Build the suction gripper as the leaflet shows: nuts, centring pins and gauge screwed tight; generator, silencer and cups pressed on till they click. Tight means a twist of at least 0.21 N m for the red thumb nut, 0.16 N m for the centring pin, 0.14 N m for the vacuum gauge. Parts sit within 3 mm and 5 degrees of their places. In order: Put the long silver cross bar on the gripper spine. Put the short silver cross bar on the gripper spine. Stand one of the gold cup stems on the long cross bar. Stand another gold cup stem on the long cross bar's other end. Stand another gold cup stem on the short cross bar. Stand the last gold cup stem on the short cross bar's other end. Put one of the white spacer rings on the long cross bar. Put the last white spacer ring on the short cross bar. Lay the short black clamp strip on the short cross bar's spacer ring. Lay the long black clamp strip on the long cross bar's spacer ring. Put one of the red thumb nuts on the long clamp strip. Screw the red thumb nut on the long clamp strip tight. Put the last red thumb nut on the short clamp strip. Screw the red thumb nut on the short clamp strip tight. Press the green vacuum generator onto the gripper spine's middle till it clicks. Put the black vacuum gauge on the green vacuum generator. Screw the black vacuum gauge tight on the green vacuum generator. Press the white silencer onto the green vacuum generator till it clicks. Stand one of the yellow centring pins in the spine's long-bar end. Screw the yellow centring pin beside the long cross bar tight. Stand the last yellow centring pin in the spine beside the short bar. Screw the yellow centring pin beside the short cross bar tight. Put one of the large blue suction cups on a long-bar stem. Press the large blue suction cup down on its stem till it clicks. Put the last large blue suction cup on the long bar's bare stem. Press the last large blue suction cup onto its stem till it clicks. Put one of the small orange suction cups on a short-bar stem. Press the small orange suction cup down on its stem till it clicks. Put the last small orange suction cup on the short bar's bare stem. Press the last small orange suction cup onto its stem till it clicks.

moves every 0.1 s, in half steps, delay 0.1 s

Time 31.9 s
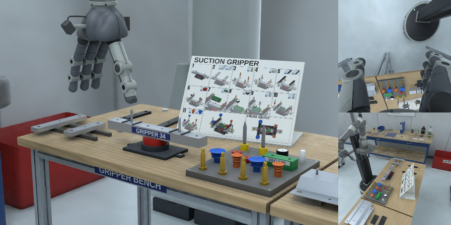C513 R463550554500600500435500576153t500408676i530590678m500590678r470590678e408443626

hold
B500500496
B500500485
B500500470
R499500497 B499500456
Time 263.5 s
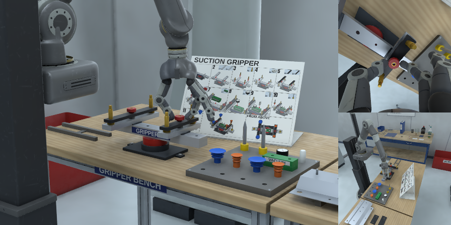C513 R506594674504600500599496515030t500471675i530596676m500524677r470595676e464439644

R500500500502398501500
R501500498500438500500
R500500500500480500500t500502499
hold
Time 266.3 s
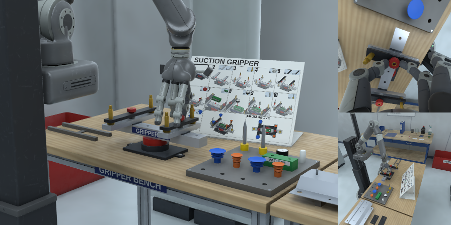C513 R505594673498600497464496407026t500473675i530595676m500522677r470595676e450445663

R501500498500410500500t500498500m500502500
R501500498500392500500t500498500
R500500500500388500500
R500500500500390500500
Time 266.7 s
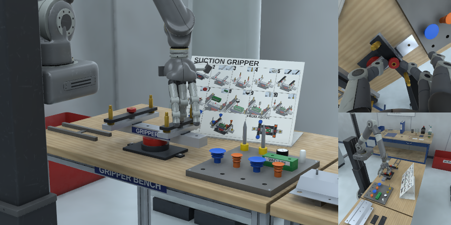C513 R506594673501600496540496408031t500470676i530595676m500524677r470595676e455442656

R500500500502388501500
R500498500502388501500t500501500
R502498501500390500500
R500500500500390500500
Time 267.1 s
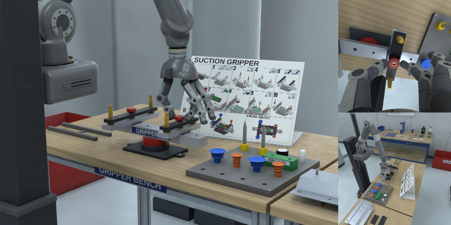C513 R506594673504600499596496472031t500470676i530595676m500524677r470595676e461440648

R499500502500390500500
R500498500500388500500e535498455
R500500500499398502500
R501500498501438503500t500501499
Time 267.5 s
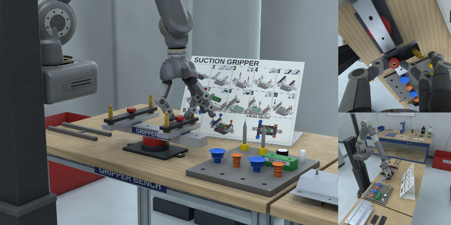C513 R506594674503600501584496553031t500471676i530595676m500524677r470595676e468439639

R500500500502480501500
R499500502500498500500
hold
hold
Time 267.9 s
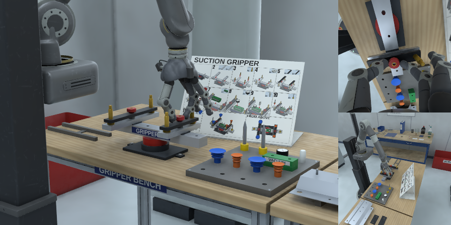C513 R505594674503600502579497561031t500471675i530595676m500525677r470595676e469439638

R501500498500502500500t500499501i500530481m500498501r500529481
Rt500505499i500527483m500491498r500527483
R500500500500502500500t500512497i500515490m500480493r500516490
R500500500500510500500t500518494i500499501m500473488r500493505
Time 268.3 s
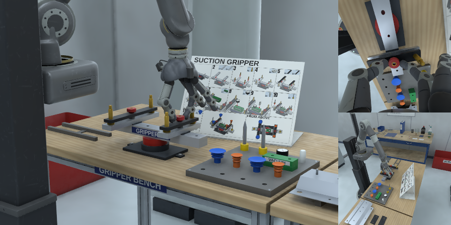C513 R506594674503600502580496560027t500472675i530618663m500522678r470619661e469439638

R500500500500548500500i500495504r500492506
R500500500500588500500t500519494i500497502m500473489r500492505
R500498500500608500500t500518494i500496503r500492505
R500498500500612500500i500496503r500492505
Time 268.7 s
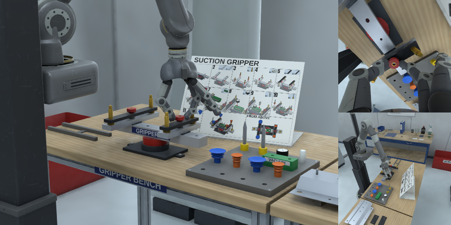C513 R506594673503600500600497506025t500473675i530611668m500522677r470609669e464439644

R500500500500612500500i500496503r500492505
R500500500498610499500t500517494i500498502m500474489r500492505
R500500500498610499500m500475489r500492504
R498500499500612500500
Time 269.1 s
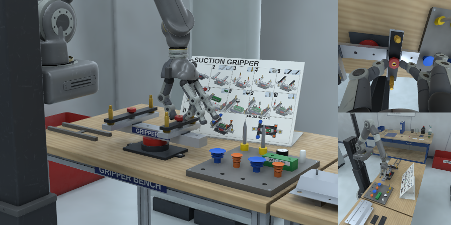C513 R506594673502600497569497428025t500473675i530608670m500522677r470599675e458441653

R498500499501612498500
R498500499498610499500
R498498499498610499500e477514533
R500500500500602500500
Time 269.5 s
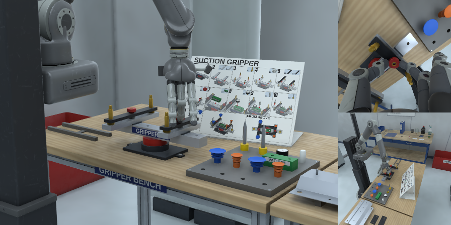C513 R505594673499600496488496401025t500473675i530607671m500522677r470596676e452443661

R500500500500562500500t500516495m500475490r500499500
R500498500500520500500
hold
hold
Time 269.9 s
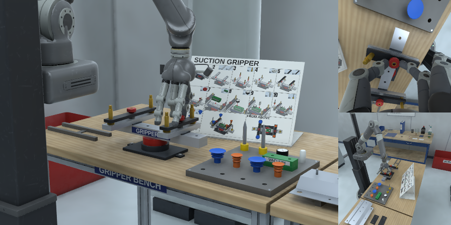C513 R505594673498600497461497408025t500473675i530607671m500522677r470595676e451444663

Rt500508498i500501500m500487496
R500500500500490500500t500501500m500499500
R500500500500450500500t500499500m500501500
R501500498500410500500t500497500i500500501m500502500
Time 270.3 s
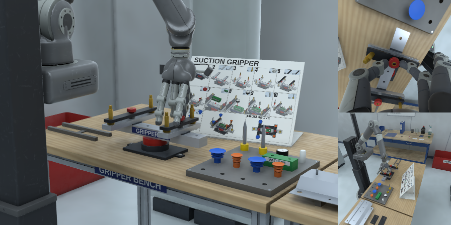C513 R505594673499600497478497403029t500472676i530607671m500524678r470595676e452444662

R501500498500392500500i500498502
R501500498500388500500i500499501
R500498500500388500500i500501499m500502500r500502499
R500500500500390500500t500501500i500508494m500503500r500512494
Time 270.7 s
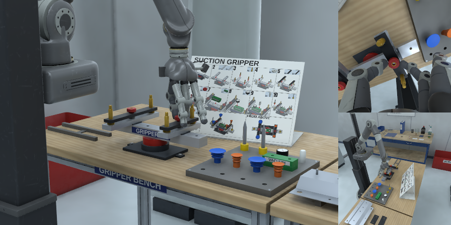C513 R505594673502600497559496420032t500470676i530607671m500525678r470595676e457441654

R502500501500390500500i500508494r500514493
R502500501500390500500i500514490m500502500r500516491
R500498500502388501500r500514491
R500498500501388503500r500510493
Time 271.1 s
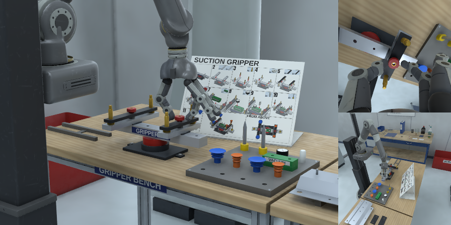C513 R506594674504600500600496494034t500470676i530615665m500527678r470612667e463439646

R500500500500390500500
R499500502500398500500i500504497r500503498
R499500502500438500500
R500500500500480500500
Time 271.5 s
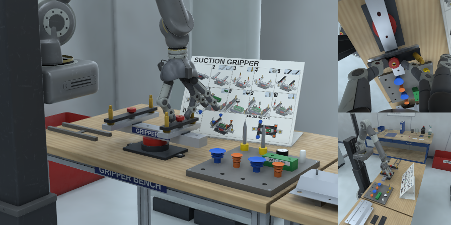C513 R506594674503600502580496560034t500470676i530620661m500527678r470619662e468439639

hold
hold
Ri500504496m500499500r500506495
R501500498500504500500t500505499i500502498m500492498r500503497
